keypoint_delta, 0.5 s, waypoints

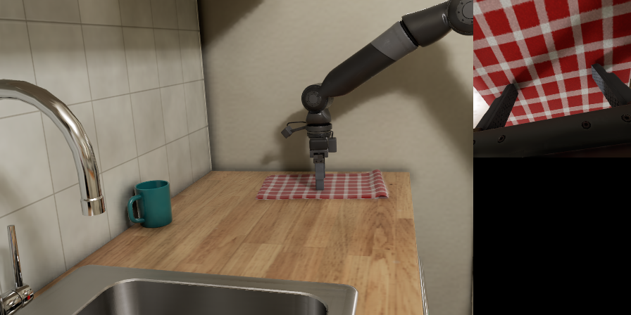R 203 349 1268, 0 100 0, 20 0 98, 110. Camera 369, -2 21 98, 100 7 0

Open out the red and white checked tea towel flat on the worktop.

R501509495492500502508500498
